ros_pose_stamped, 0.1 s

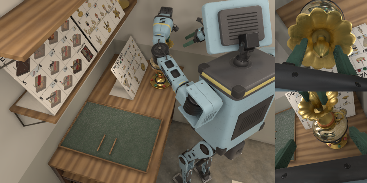R 459 -74 408, 50 61 -61, 67 -72 -17, 110. L 560 30 383, 0 0 -100, -8 100 0, 54. Base. Camera -439 818 1274, 58 -34 -74, -51 -86 -1
right_pose: {position: {x: 0.4585, y: -0.0741, z: 0.4084}, orientation: {x: -0.849, y: -0.295, z: -0.375, w: 0.229}}
right_gripper: {position: 0.1096}
left_pose: {position: {x: 0.5595, y: 0.0298, z: 0.3829}, orientation: {x: 0.040, y: -0.999, z: 0.001, w: 0.001}}
left_gripper: {position: 0.0539}
base: {forward: 0.0000, left: 0.0000, turn_left: 0.000}

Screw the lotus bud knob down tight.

right_pose: {position: {x: 0.4586, y: -0.0741, z: 0.4085}, orientation: {x: -0.849, y: -0.295, z: -0.375, w: 0.229}}
left_pose: {position: {x: 0.5596, y: 0.0298, z: 0.3889}, orientation: {x: 0.039, y: -0.999, z: 0.001, w: 0.002}}
base: {forward: 0.0000, left: -0.0001, turn_left: 0.000}
